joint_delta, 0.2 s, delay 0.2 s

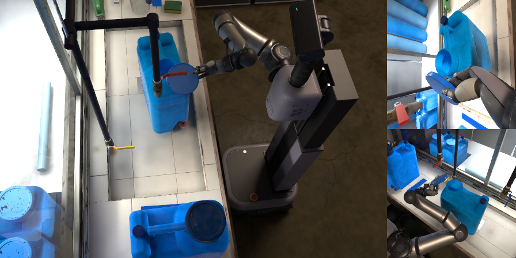R joints 102 44 119 138 57 109 38, 440 -56 407, 92 38 5, 27 -54 -80, 0, tips 14 32 104, 19 42 104, 5 43 103, -10 42 100. Torso joints 787. Camera 596 772 1566, -9 -45 -89, -99 12 4

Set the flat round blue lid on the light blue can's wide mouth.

R540584494495576419643500t504526487i497486493m500493497r501499498
